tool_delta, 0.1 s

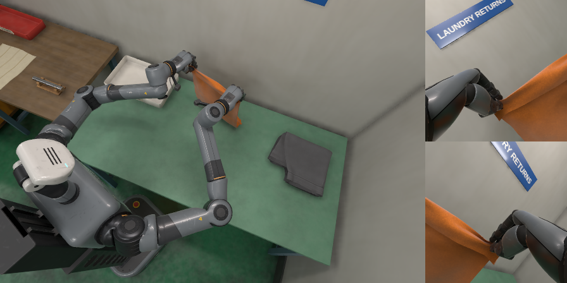R 162 814 622, 39 79 47, 52 -61 60, 0, tips 15 35 124, 24 52 125, 6 52 126, -13 47 121. L -28 813 778, 39 81 45, -52 59 -62, 0, tips 17 -36 124, 24 -53 126, 6 -52 125, -13 -48 121. Base. Camera 1162, 7 90 44, 100 -8 0

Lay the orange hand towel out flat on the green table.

R499459505508500500500t506529487i498480491m500488494r500500500 L500541506493500500500t503470487i498521491m500507495r500499500 B500500500
